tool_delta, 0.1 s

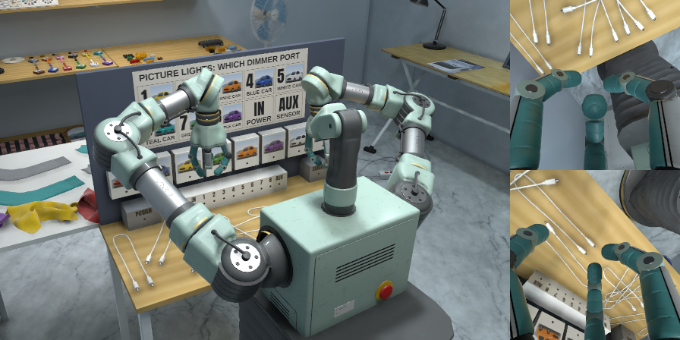R 205 681 1337, 13 99 -5, -75 6 -66, 48, tips 0 -64 147, 15 8 147, -13 7 146. L -116 638 1178, 0 100 0, 86 0 51, 28, tips 0 19 141, 23 -13 147, 18 10 96. Base. Camera 924, 0 47 88, 100 0 0

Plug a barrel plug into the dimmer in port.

R466472528510509482494t500496499i498499500m500501500 L500500500500500500500t500500500i501500500m500500500 B500500500
